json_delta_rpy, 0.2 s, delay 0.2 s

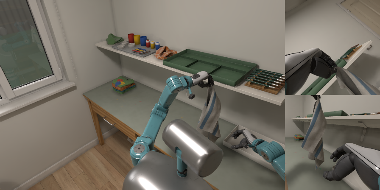R 501 -28 1100, -5 63 -78, 88 40 26, 47, tips 15 16 124, 21 78 125, 4 78 125. L 541 164 1352, 68 -19 -71, -68 19 -71, 0, tips 15 -46 122, 22 -57 126, 5 -47 121. Base. Camera -295 -289 1875, 54 66 -52, 73 -67 -9

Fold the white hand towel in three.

{"right": {"position": {"x": 0.8, "y": 9.9, "z": 1.1}, "rotation": {"roll": 4.6, "pitch": 6.2, "yaw": -1.5}, "grip": 0.42, "index": {"index_x": -0.1, "index_y": -1.1, "index_z": 0.0}}}
